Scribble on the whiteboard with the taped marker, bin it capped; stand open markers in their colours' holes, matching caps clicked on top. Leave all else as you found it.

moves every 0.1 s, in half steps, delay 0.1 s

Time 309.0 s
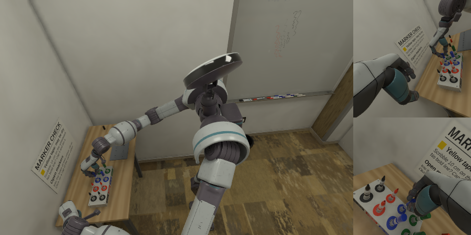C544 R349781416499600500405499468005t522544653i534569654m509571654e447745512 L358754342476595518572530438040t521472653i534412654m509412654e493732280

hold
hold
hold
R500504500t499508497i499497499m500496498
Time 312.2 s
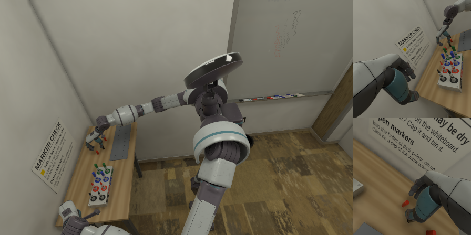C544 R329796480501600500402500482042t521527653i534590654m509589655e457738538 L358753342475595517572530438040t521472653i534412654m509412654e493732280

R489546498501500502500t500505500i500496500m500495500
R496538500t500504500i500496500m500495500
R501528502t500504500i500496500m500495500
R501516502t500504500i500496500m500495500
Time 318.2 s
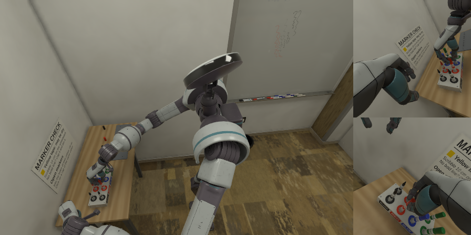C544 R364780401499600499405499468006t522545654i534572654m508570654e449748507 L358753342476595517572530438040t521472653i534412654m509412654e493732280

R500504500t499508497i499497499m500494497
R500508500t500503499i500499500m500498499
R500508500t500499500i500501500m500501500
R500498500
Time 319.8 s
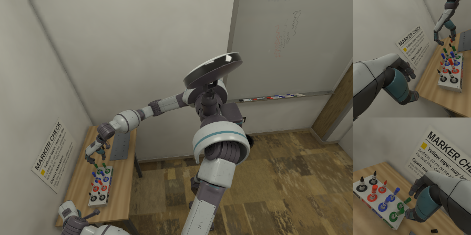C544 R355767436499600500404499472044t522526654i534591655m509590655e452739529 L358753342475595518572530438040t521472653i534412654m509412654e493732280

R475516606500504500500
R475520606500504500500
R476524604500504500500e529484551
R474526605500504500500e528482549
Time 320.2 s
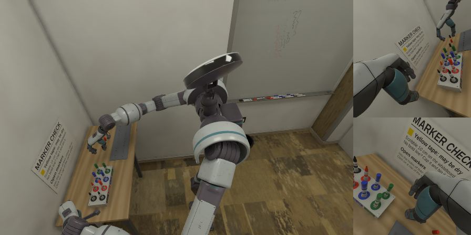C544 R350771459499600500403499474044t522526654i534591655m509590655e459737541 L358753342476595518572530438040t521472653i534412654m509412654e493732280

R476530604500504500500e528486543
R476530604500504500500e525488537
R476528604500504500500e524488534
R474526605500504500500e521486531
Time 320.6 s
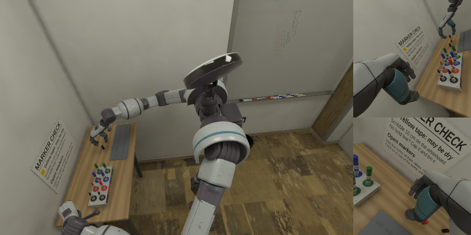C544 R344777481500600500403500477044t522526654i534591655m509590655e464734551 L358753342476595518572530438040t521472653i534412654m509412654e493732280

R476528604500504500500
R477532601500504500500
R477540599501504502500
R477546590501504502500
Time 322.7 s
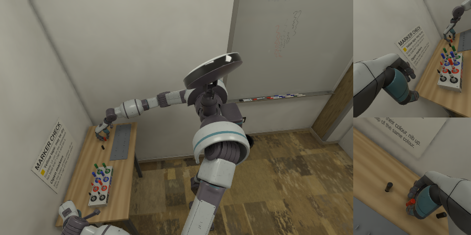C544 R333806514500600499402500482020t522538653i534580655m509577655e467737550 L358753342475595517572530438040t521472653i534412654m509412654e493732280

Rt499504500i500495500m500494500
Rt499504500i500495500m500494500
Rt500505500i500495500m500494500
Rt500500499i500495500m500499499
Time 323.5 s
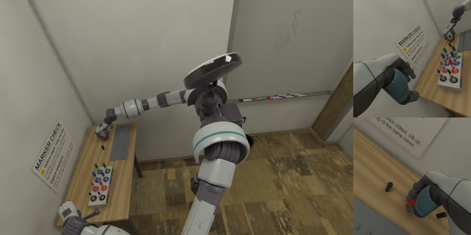C544 R333806514500600500402500482008t521541654i534571655m509569655e467737550 L358753342476595517572530438040t521472653i534412654m509412654e493732280

R498464501t501510498i499497499m500495498
R501448497m500495497
R503430486i499496498
R503414469500498500500t500508497
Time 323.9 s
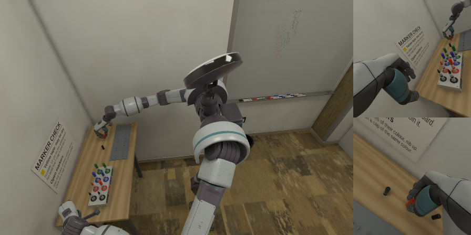C544 R333797514500600500402500482007t522543654i534572655m509569655e467734553 L358753342476595518572530438040t521472653i534412654m509412654e493732280

R507422441t500509497
R513444418501496497500t500510497i499496499m499494498
R514458404t500511497i499495499m499494497
R512462399500496500500t500512497m499493497
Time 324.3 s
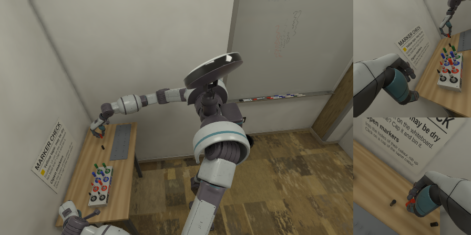C544 R335782500500600500402500480006t522543653i534572654m509569655e465731553 L358753342476595517572530438040t521472653i534412654m509412654e493732280

R514470398e477504475
R515470400499496498500
R513466402499496498500
R514468398500496500500
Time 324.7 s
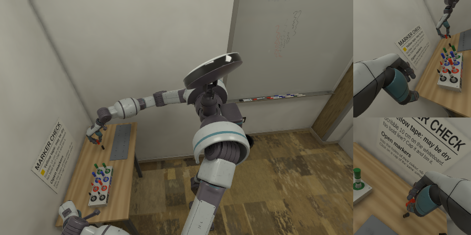C544 R338774478500600500403500477006t522543653i534571655m509568655e460732548 L358753342476595517572530438040t521472653i534412654m509412654e493732280

R516470397500496500500t500508498i499496499m500495498
R514468398500496500500t500509497
R514470398500496500500t500510497i499495498m500494497
R516478397499496498500t500508497i499496498m500495497e468502450
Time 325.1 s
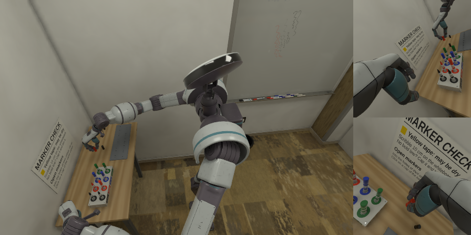C544 R341768456500600500403500475006t522543653i534572655m509568655e454734538 L358753342476595517572530438040t521472653i534412654m509412654e493732280

R516484397499496498500e467502448
R514488398500496500500t500510497m500495498e469506441
R517498395500496500500m499494498e473512436
R514500394t500511497e474510433
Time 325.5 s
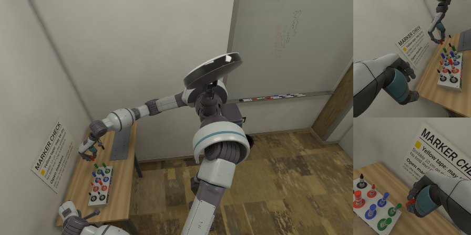C544 R345765434500600500404500472006t521543653i533571654m509568655e447735526 L358753342476595517572530438040t521472653i534412654m509412654e493732280

R514502394500496500500i499495499
R517504395m500494497
R518510397500496500500
R514520404501496502500
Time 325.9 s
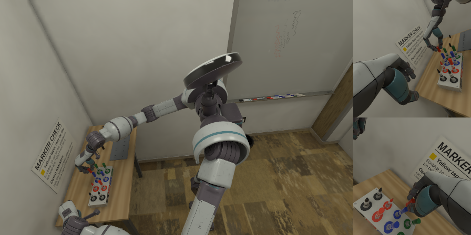C544 R349765410501600500405501470006t521543653i533571655m509568655e441737511 L358753342476595517572530438040t521472653i534412654m509412654e493732280

R508530439
R503534475498498501500
R501522497
hold
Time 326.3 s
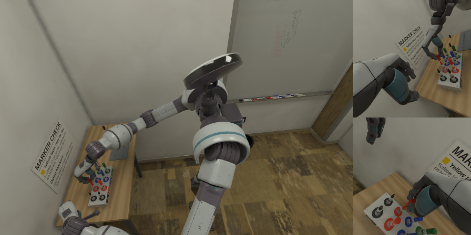C544 R350772399500600500405500468006t521543653i533571655m509568655e440740500 L358753342476595518572530438040t521472653i534412654m509412654e493732280

hold
R500502500
hold
hold
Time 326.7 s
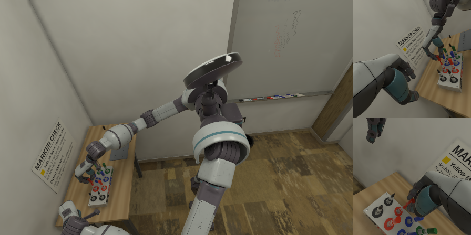C544 R350772399500600500405500468006t521543653i533571655m509568655e441741500 L358753342476595517572530438040t521472653i534412654m509412654e493732280

R499504503500500504500
R499510503497500508500e507504512
R501520502
R498524501
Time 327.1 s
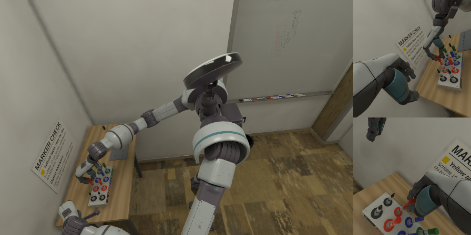C544 R350773400497600498405497468006t521543653i533571655m509568655e442741502 L358753342476595518572530438040t521472653i534412654m509412654e493732280

R499530498
R499530498
R500526500
R500520500
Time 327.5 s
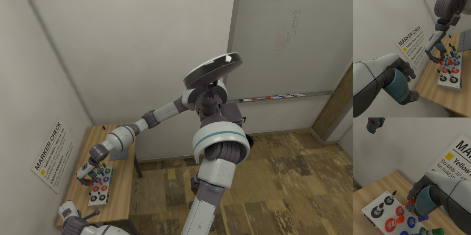C544 R349779399497600498405496468006t521543653i533571655m509568655e443743502 L358753342476595518572530438040t521472653i534412654m509412654e493732280

R500514500
R500510500
hold
R500506500
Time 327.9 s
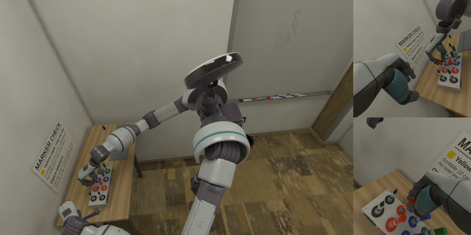C544 R350781399497600498405496468005t521543653i533571655m509567654e444744502 L358753342476595517572530438040t521472653i534412654m509412654e493732280

R500498500
R500490500
R500490500
hold
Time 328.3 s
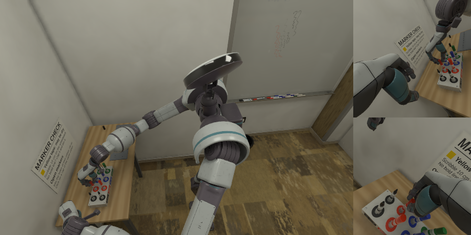C544 R350781399497600498405496468005t521543653i533571655m509567654e444744502 L358753342476595518572530438040t521472653i534412654m509412654e493732280

R501498502
hold
hold
R499506498t500508498i500496499
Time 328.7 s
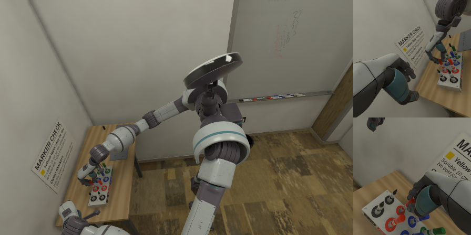C544 R350780400497600498405496468005t521543653i533571655m509567654e444744502 L358753342476595517572530438040t521472653i534412654m509412654e493732280

R499510498t500503499i500498499m500498499
R500508500t500499500i500501500m500501500
R500498500
R500482500i499501500m500501500
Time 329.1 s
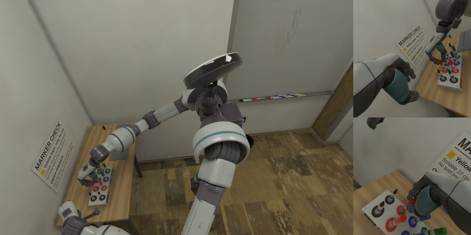C544 R350781400497600498405496468008t521542653i534572655m509568655e444745501 L358753342476595517572530438040t521472653i534412654m509412654e493732280

R500462500t500499500i500501500m500501500
R499450503t500498500i500503500m500503500
R500450511t500493500i500507500m500509500
R496456545500502500500t500491500i500510500m500514500e492478535
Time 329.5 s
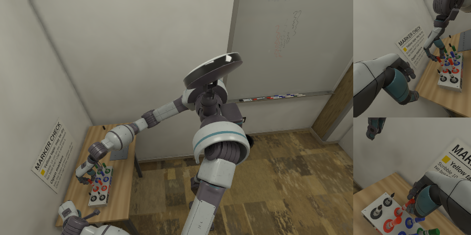C544 R350773400497600498406496468012t521540653i534574655m509571655e442742502 L358753342475595517572530438040t521472653i534412654m509412654e493732280

R489464582502504499500t500490500i500510500m500514500
R485480605501504497500t500490500i500510500m500512500
R485496611499504498500t500492500i500508500m500508500
R488504612499506498500t501496500i500505500
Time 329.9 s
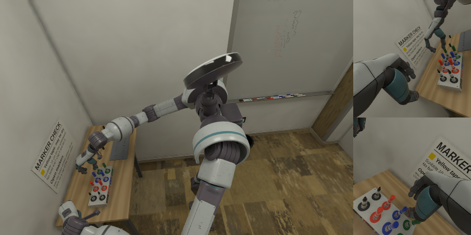C544 R347767418497600499405497470038t521528653i534587655m509587655e443739513 L358753342476595518572530438040t521472653i534412654m509412654e493732280

R487504610501506497500e526488572
R487508608501504497500e527484569
R486514606501504497500e529488564
R486524606499506498500e533492558
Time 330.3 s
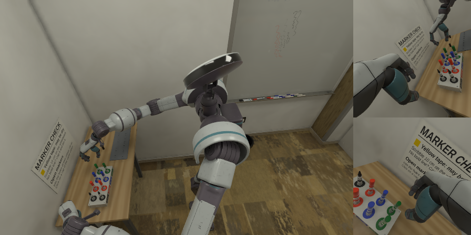C544 R344768441498600499404498473044t522526653i534590655m509590655e449737528 L358753342475595518572530438040t521472653i534412654m509412654e493732280

R486532606500506500500e534494555
R487538604500504500500
R488544601501504497500
R488542601502506499500
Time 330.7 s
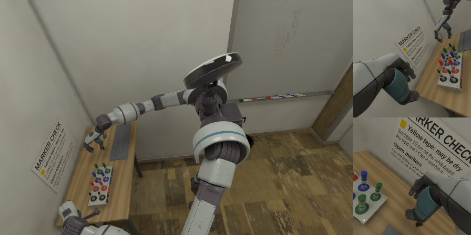C544 R341776464499600499403499477044t522526653i534590655m509590655e457735540 L358753342476595518572530438040t521472653i534412654m509412654e493732280

R487544599502506499500
R490552596500504500500
R489556588500504500500
R492552563500504500500
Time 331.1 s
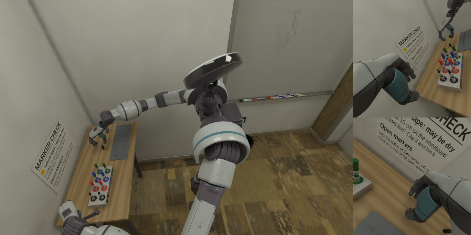C544 R339786486500600500402500480044t522526653i534590655m509590655e463735548 L358753342476595518572530438040t521472653i534412654m509412654e493732280

R495538536
R500522515502502499500
hold
hold
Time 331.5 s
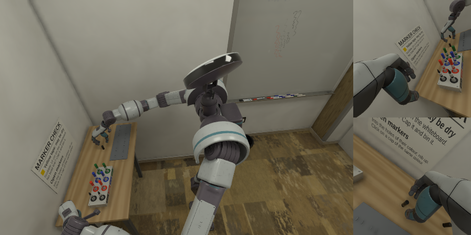C544 R338793493500600500402500482044t522526653i534590655m509590655e466736550 L358753342476595517572530438040t521472653i534412654m509412654e493732280

hold
R488520496t500503500i500497500m500498500e492500490
R478538494t500507500i500494500m500495500
R481548495m500495500
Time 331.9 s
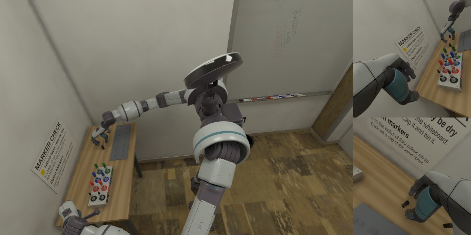C544 R336796492500600500402500482041t522527653i534589655m509589655e465736549 L358753342475595517572530438040t521472653i534412654m509412654e493732280

R490548497t500505500i500494500m500495500
R497540499t500504500i500494500m500495500
R502528499t500504500i500494500m500495500
R502516499t499504500i500494500m500495500
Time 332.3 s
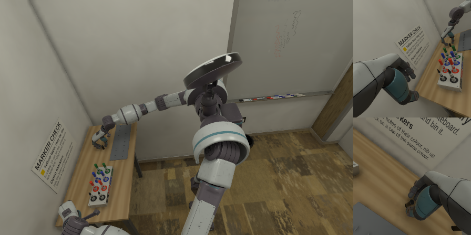C544 R334805491501600500402501482027t522534653i534581655m509583655e463739544 L358753342476595517572530438040t521472653i534412654m509412654e493732280

Rt499504500i500494500m500494500
Rt500504500i500494500m500494500
Rt500505500i500494500m500494500
Rt500505500i500494500m500494500
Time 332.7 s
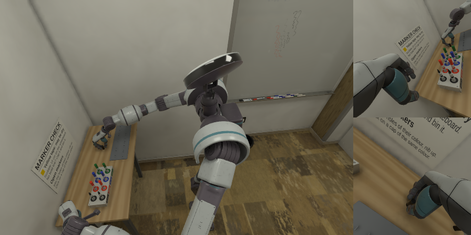C544 R334806491500600500402500482015t521539653i534574655m509576655e464740544 L358753342476595517572530438040t521472653i534412654m509412654e493732280

Rt500505500i500493500m500494500
Rt500505500i500493500m500494500
Rt500503499i499498499m500499499
Rt501508497i499498498m500498498
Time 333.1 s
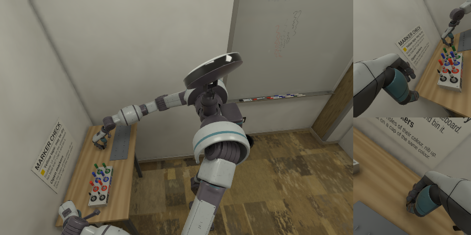C544 R334806491500600500402500482007t521541654i534568656m509571656e464740544 L358753342476595517572530438040t521472653i534412654m509412654e493732280

R500492500t501512496i499497498m499496497
R500480500i499496498
R498462501i499494498m499494497
R499450498
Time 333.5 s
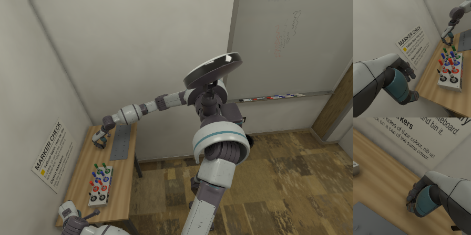C544 R334803492500600500402500482005t522544653i534568655m509572655e464739544 L358753342476595518572530438040t521472653i534412654m509412654e493732280

R504428488500498500500
R507414474
R513418452500498500500e486478508
R520432430499496498500
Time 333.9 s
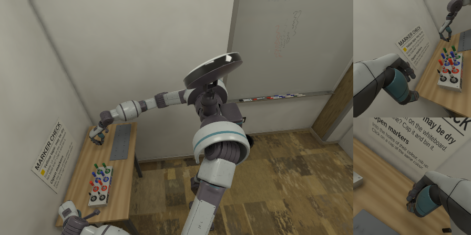C544 R335787488499600500402499481005t522544653i534567654m508571654e463735547 L358753342476595518572530438040t521472653i534412654m509412654e493732280

R523448416499496498500
R523450410500496500500
R524454409500496500500
R526456408499496498500
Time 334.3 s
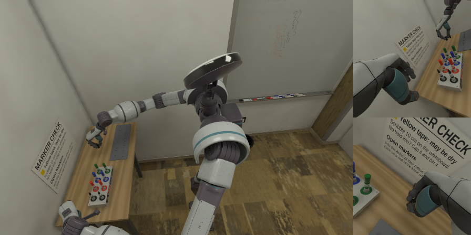C544 R341775469499600500402499478005t522544653i534567654m508571654e459734544 L358753342476595517572530438040t521472653i534412654m509412654e493732280

R526460408499496498500
R526462406e470498462
R525470404500496500500
R526478402500496500500
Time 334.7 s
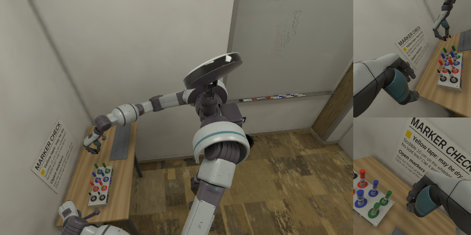C544 R346767449499600500403499476005t522544653i534567654m508571654e453735537 L358753342476595517572530438040t521472653i534412654m509412654e493732280

R527492399499496498500
R527496399500496500500
R527498399500496500500
R528502401500496500500e477508440
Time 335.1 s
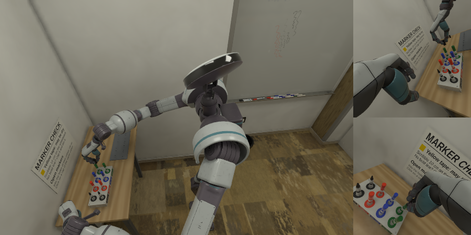C544 R353765428500600500404500473005t522544653i534567654m508571654e448738525 L358753342476595517572530438040t521472653i534412654m509412654e493732280

R528502401500496500500e476506439
R530502400500496500500e478508433
R529502398500496500500
R527502399500496500500
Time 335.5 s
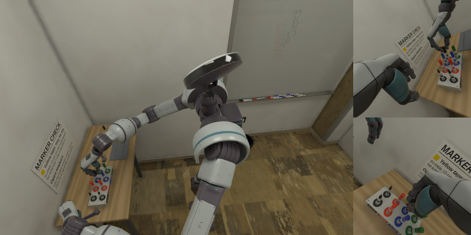C544 R359765406500600500404500471005t522544653i534567654m508571654e443740511 L358753342476595517572530438040t521472653i534412654m509412654e493732280

R528508401500496500500
R527520410
R516530442500498500500
R506534476t499510497m500494498e504508488
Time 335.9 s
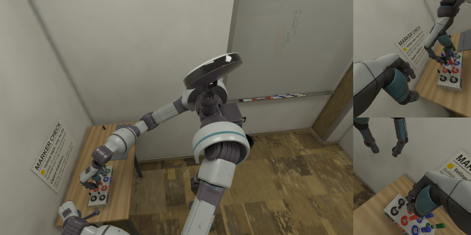C544 R365768386500600500405500468005t522544653i534567654m508571654e441742495 L358753342476595517572530438040t521472653i534412654m509412654e493732280

R501522497
hold
hold
hold
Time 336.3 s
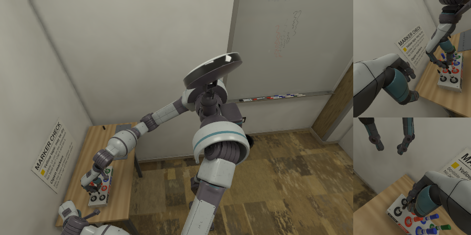C544 R365772385500600500405500468005t521544653i534567654m509571655e441743493 L358753342476595517572530438040t521472653i534412654m509412654e493732280

hold
hold
R502508499496500506500
R504514499495500510500
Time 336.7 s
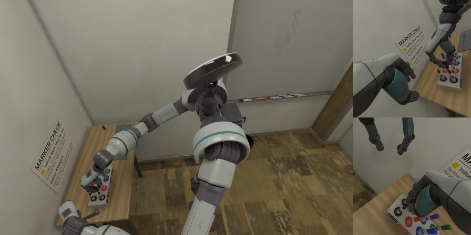C544 R365772384500600500405499468005t521544653i534567654m509571655e441743494 L358753342476595518572530438040t521472653i534412654m509412654e493732280

R506522500497500508500
R502524499
R500530500
R500530500
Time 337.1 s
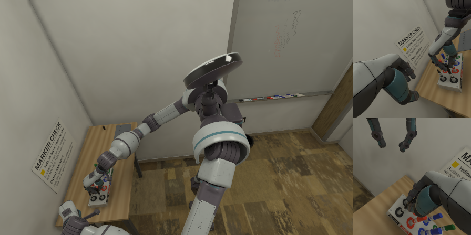C544 R365777384495600497405494468005t521544653i534567654m509571655e444747495 L358753342476595517572530438040t521472653i534412654m509412654e493732280

R500526500
R500518500
R500512500
R500510500
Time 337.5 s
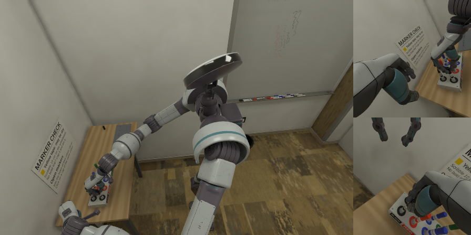C544 R365781384495600497405494468005t521544653i534567654m509571655e446749495 L358753342476595517572530438040t521472653i534412654m509412654e493732280

R500510500
R500506500
R500498500
R498490501
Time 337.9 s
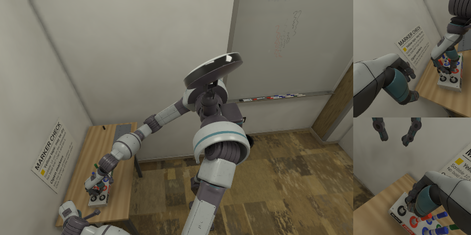C544 R366782384495600497405494468004t521544653i534567654m509571655e446749495 L358753342476595517572530438040t521472653i534412654m509412654e493732280

R498490501
Rt501510498i499496499m500493497
hold
hold
